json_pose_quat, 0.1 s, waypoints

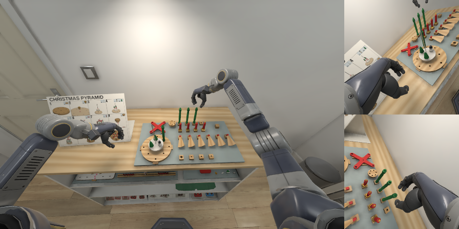R 680 -153 198, -1 0 -100, 77 64 -1, 32, tips 15 23 124, 23 70 126, 6 71 126, -10 40 66, -21 39 60. L 434 267 162, -5 -13 -99, -94 35 0, 36, tips 15 -21 124, 24 -72 125, 6 -73 125, -10 -40 66, -21 -39 60. Base. Camera 118 1 619, 74 0 -67, 1 -100 0
{"right": {"position": [0.680, -0.153, 0.198], "rotation": [0.003, -0.426, -0.905, 0.003], "gripper": 0.032, "thumb": [0.015, 0.023, 0.124], "index": [0.023, 0.070, 0.126], "middle": [0.006, 0.071, 0.126], "ring": [-0.010, 0.040, 0.066], "little": [-0.021, 0.039, 0.060]}, "left": {"position": [0.434, 0.267, 0.162], "rotation": [0.058, 0.570, -0.819, 0.040], "gripper": 0.036, "thumb": [0.015, -0.021, 0.124], "index": [0.024, -0.072, 0.125], "middle": [0.006, -0.073, 0.125], "ring": [-0.010, -0.040, 0.066], "little": [-0.021, -0.039, 0.060]}, "base": [0.000, 0.000, 0.000]}

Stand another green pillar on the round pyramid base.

{"right": {"position": [0.680, -0.151, 0.194], "rotation": [0.000, -0.422, -0.907, 0.003], "index": [0.024, 0.070, 0.126], "middle": [0.006, 0.070, 0.126], "ring": [-0.010, 0.041, 0.065], "little": [-0.022, 0.040, 0.059]}, "left": {"rotation": [0.057, 0.571, -0.818, 0.040], "thumb": [0.014, -0.020, 0.124], "middle": [0.006, -0.072, 0.125], "little": [-0.021, -0.039, 0.059]}}
